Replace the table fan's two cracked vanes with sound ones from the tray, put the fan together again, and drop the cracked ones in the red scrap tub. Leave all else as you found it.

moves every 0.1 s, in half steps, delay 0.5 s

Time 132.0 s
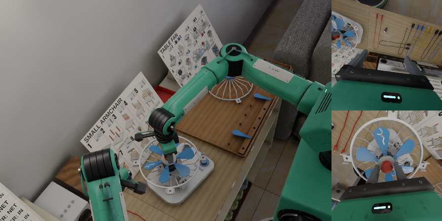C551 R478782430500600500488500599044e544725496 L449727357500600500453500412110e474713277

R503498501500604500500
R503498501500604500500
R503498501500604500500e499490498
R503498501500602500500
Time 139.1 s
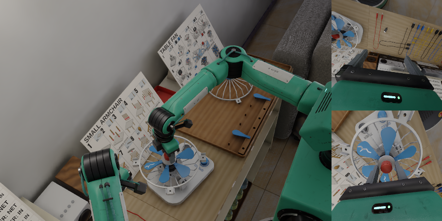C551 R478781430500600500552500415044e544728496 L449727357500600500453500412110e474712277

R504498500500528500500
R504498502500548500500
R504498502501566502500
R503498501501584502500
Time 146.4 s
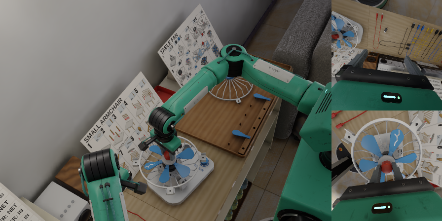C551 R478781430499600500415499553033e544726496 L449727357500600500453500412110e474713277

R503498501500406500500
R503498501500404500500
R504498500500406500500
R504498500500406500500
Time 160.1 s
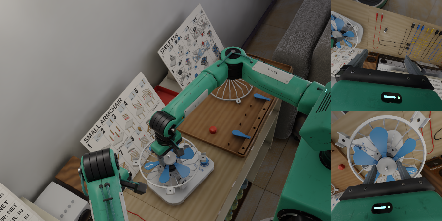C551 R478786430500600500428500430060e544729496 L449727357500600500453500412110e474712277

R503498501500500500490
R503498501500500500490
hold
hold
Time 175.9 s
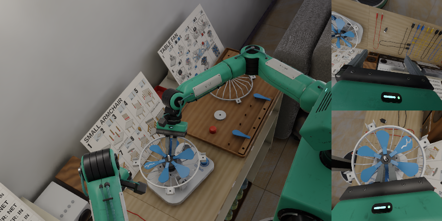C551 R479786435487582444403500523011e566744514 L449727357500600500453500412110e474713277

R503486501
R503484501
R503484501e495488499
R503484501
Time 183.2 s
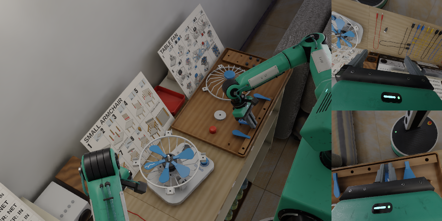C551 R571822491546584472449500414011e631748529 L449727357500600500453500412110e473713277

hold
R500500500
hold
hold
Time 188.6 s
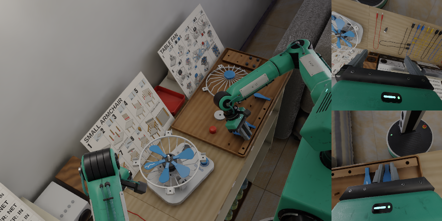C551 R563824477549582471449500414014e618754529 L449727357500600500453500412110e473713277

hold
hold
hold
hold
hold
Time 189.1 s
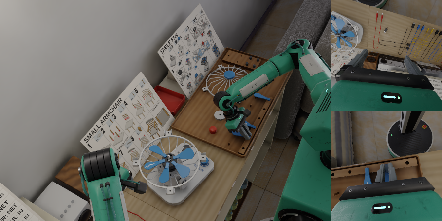C551 R563824477550582471449500414011e618754529 L449727357500600500453500412110e473713277

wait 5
R502498499
R502496499
R502494499
R502492499
R502490499
R500488500
R500484500
R502480499
R502480499
R502488499
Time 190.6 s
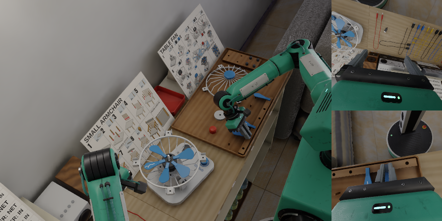C551 R563823477550582471449500414011e618753529 L449727357500600500453500412110e473713277

hold
R502498499
hold
hold
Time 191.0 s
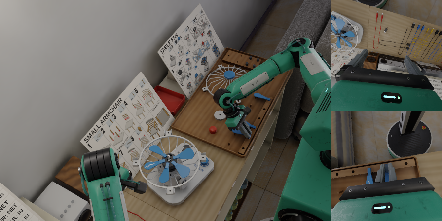C551 R563819477549582471449500414011e619752529 L449727357500600500453500412110e473713277

R502490499
R502480499
R502468499
R502458499
R499444498
R494434497500502500500
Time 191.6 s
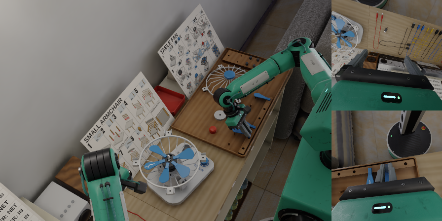C551 R563818477550582471449500414011e619752529 L449727357500600500453500412110e473713277

R479430491500512500500e489476504
R466432485499522498500
R453440478499530498500
R445446476500534500500
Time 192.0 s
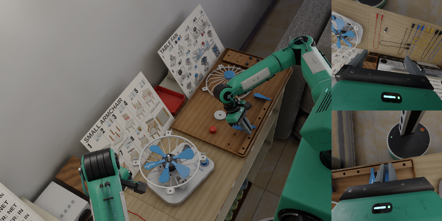C551 R563810477549582471449500414011e620749530 L449727357500600500453500412110e473713277

R442446475500534500500
R443446477500534500500
R443448477500536500500
R440448476501534502500
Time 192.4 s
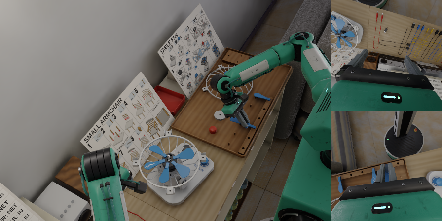C551 R556796474545582464438500422011e617745530 L449727357500600500453500412110e473713277

R440448476501534502500e467480498
R440446475498536501500
R440452475498536501500
R436458472500534500500
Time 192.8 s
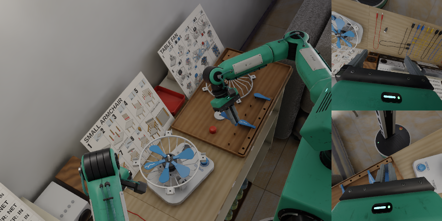C551 R543785470535582454420501440011e610743530 L449727357500600500453500412110e473713277

R430470466500532500500
R423480458500530500500
R419490452501528502500
R417496448499528503500e434492480
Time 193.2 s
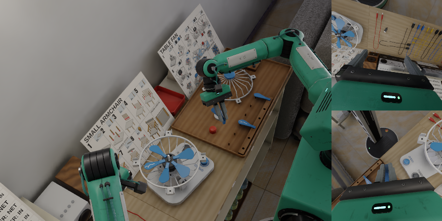C551 R530774465522582447407500463011e603739529 L449727357500600500453500412110e474713277

R417500448499528503500
R417500448501528502500
R418500450501528502500
R421500451499526503500
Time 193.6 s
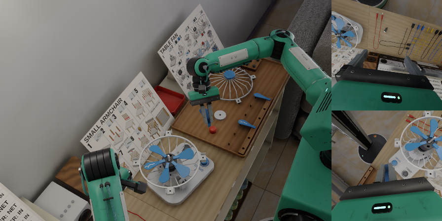C551 R513770456510582443401501484011e591738527 L449727357500600500453500412110e474713277

R429500456499524503500
R436502460499522503500
R451510470501518502500
R468520479501514502500
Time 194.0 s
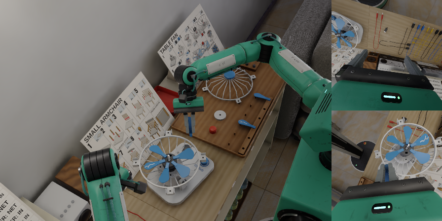C551 R495770445498582443400501504011e578737521 L449727357500600500453500412110e473713277

R484530488
R495536496
R502536499
R503528501
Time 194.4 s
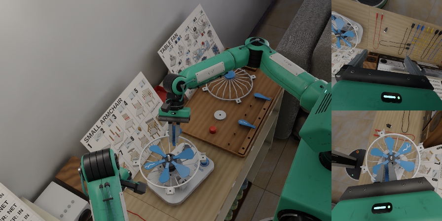C551 R481771437489582443402500520011e567737516 L449727357500600500453500412110e473713277

R503518501
R503512501
R503506501
hold
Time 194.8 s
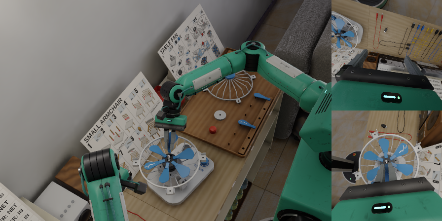C551 R479778435487582444403500523011e566740515 L449727357500600500453500412110e473713277

hold
hold
hold
R505498501
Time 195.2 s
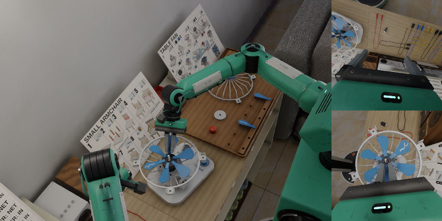C551 R479781435486582444403500523011e566742514 L449727357500600500453500412110e474713277

hold
hold
R503498501
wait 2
R503500501
hold
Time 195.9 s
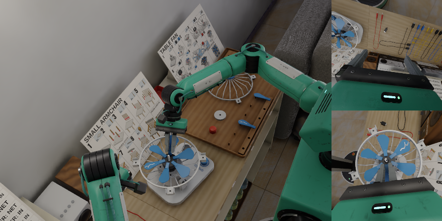C551 R479781435486582444403500523011e566742515 L449727357500600500453500412110e473713277

R501504502
R500506500
R502508499
R503506501
R503506501
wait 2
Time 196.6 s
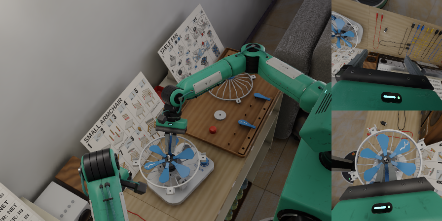C551 R479782436486582444403500523011e566742515 L449727357500600500453500412110e473713277

hold
R503500501
R503502501
R503506501
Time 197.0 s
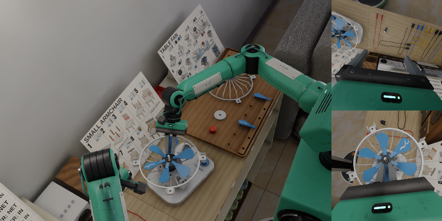C551 R479784435486582444403500523011e566743514 L449727357500600500453500412110e473713277

R503508501
R503508501
R503506501
R503504501
R503504501
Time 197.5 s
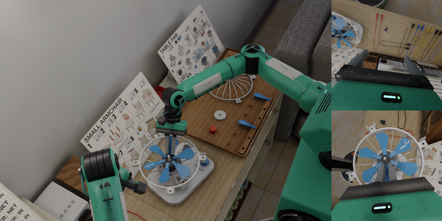C551 R479785435486582444403500523011e566743514 L449727357500600500453500412110e473713277

hold
hold
hold
hold
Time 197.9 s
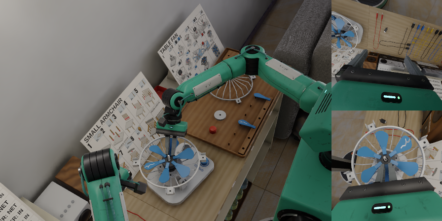C551 R479786435486582444403500523011e566744514 L449727357500600500453500412110e473713277

hold
R503504498
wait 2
R502502499
R502500499500500500514
R502500499500500500507
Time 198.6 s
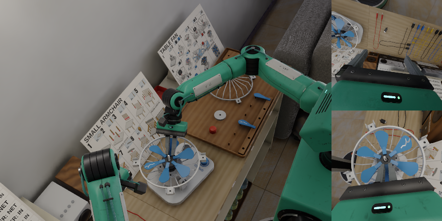C551 R479786436486581444403500523011e567744514 L449727357500600500453500412110e473713277

hold
R504498500
hold
hold
hold
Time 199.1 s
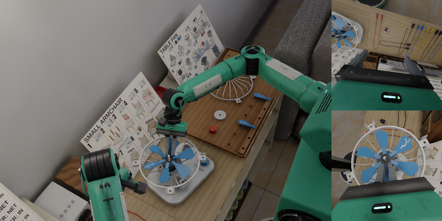C551 R479786435486581443403500523024e566745514 L449727357500600500453500412110e473713277

hold
R503488501
R503476501e495482499
R502460499
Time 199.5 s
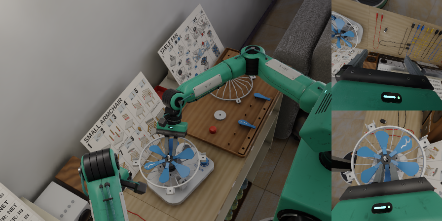C551 R479786435486581444403500523018e566744514 L449727357500600500453500412110e473713277

R502450499500502500500
R498454497500510500500
R492466493500520500500
R490478490500528500500
R490488490500530500500
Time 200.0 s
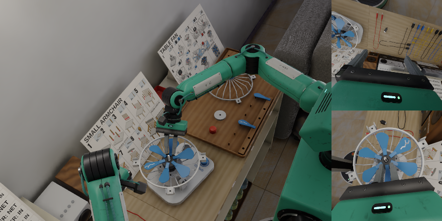C551 R479782435486582444403500523018e566741515 L449727357500600500453500412110e474713277

R488494491500532500500
R487494489500534500500
R487492489500534500500
R488492491500534500500
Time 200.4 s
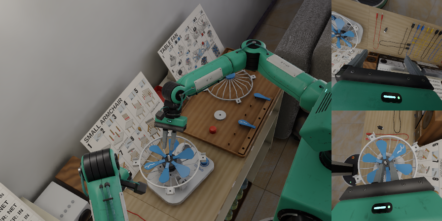C551 R477775434479582446407500535018e566737515 L449727357500600500453500412110e474713277

R488492491500532500500
R488492491500532500500
R488494491500534500500
R488492491500534500500
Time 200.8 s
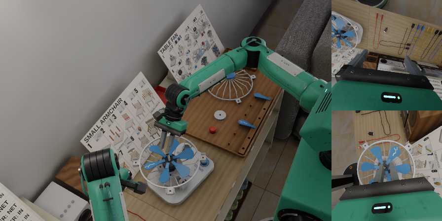C551 R474774432467582453418500557018e565733515 L449727357500600500453500412110e474713277

R491494492500532500500e484480488
R492498493500532500500
R499506494500534500500
R505516497500532500500
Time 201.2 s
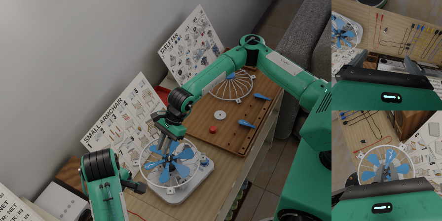C551 R471772430457582462434500575018e563730513 L449727357500600500453500412110e474713277

R509518500501528502500
R509516500501522502500
R507512501500516500500
R504508500500510500500
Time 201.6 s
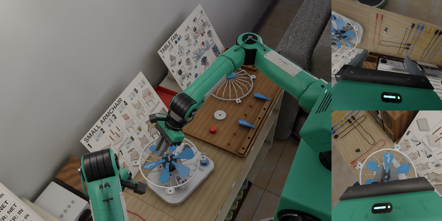C551 R469773428450582473454501589018e560726511 L449727357500600500453500412110e473713277

R504504500
hold
hold
R503500501
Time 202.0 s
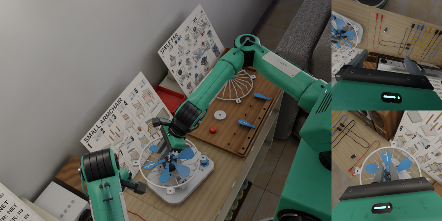C551 R470776428445582482469500595018e559727510 L449727357500600500453500412110e473713277

R503504501
R503508501
R503512501
R503516501
R501518502
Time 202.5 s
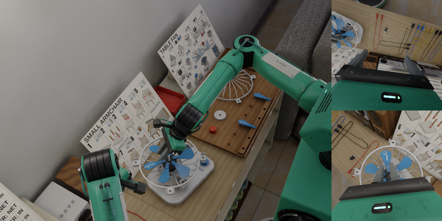C551 R470777428445582484472500596018e558728509 L449727357500600500453500412110e473713277

R501520502
R503520501e497508499
R504518500
R503514501
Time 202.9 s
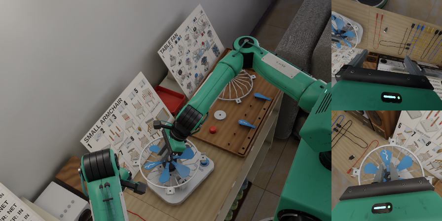C551 R470780428445582484471500596018e558729509 L449727357500600500453500412110e474713277

R503510501
R503506501
R503502501
hold
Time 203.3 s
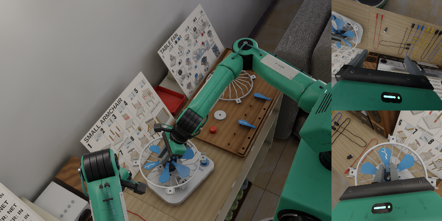C551 R470784428445582484471500596018e558731509 L449728357500600500453500412110e473713277

hold
R503500501500500500494
hold
R503500501500500500495
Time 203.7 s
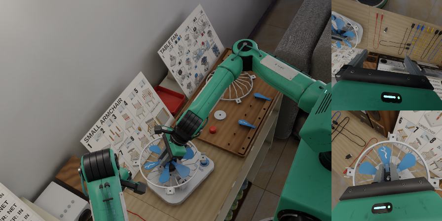C551 R470786428445582484471500596018e558732509 L449727357500600500453500412110e473713277

R503500501500500500496
hold
R503500501500500500496
hold
hold
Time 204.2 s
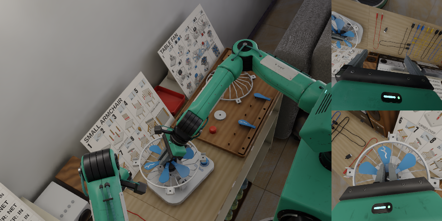C551 R470786428445582484471500596012e558732509 L449727357500600500453500412110e473713277

hold
hold
hold
hold
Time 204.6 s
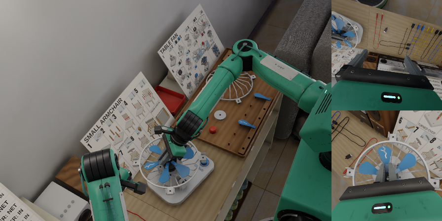C551 R470786428445582484471500596011e558732509 L449727357500600500453500412110e473713277

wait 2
R503498501
hold
R503496501
R503494501
R503490501
R503488501
R503488501
R503488501
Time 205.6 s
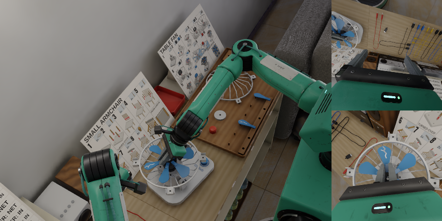C551 R470786428445582484471500596011e558732509 L449727357500600500453500412110e473713277

R503488501
R503486501
R503484501
R504482500
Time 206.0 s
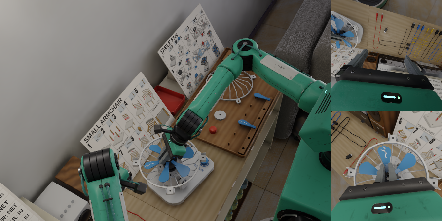C551 R470785428445582484471500596011e558732509 L449727357500600500453500412110e473713277

R503480501
R503476501
R503476501
R503478501
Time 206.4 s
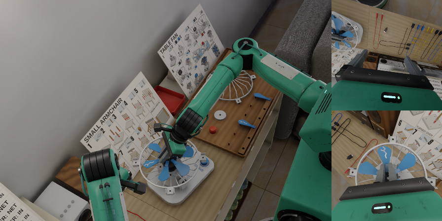C551 R470782428445582484471500596011e558730509 L449727357500600500453500412110e473713277

R503480501
R503484501
R503490501
hold
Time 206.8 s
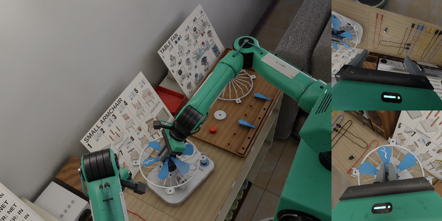C551 R470778428445582484471500596011e558728509 L449727357500600500453500412110e473713277

hold
hold
R503500501
R503502501
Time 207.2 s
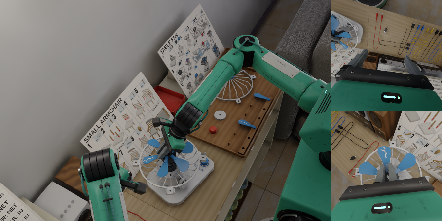C551 R470775428445582484471500596011e558727509 L449727357500600500453500412110e473713277

R503504501e501500502
R503506501
R503508501
R504510500
R505510501
R504510502
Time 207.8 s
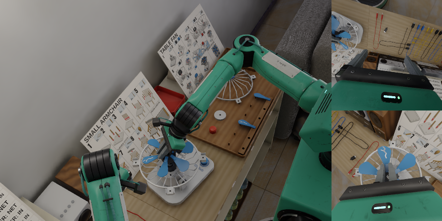C551 R470776428445582484471500596011e558727509 L449727357500600500453500412110e473713277

R503512501
R503512501
R503510501
R503508501
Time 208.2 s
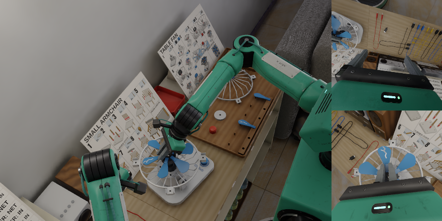C551 R470778428445582484471500596011e558728509 L449727357500600500453500412110e473713277

R504508500
R504508500
R503506501
R503504501
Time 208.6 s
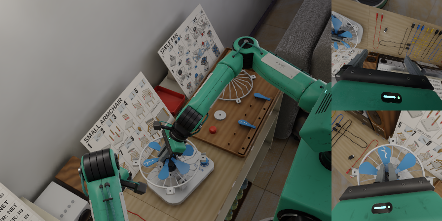C551 R470781428445582484471500596011e558730509 L449727357500600500453500412110e473713277

hold
hold
hold
R503498501
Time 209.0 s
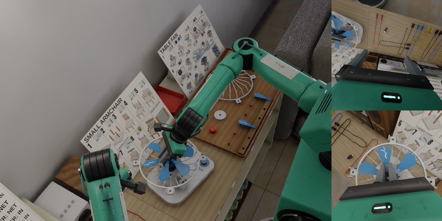C551 R470783428445582484471500596011e558731509 L449727357500600500453500412110e473713277

R503500501
R503502501
R503504501
R503504501
R503506501
R503506501
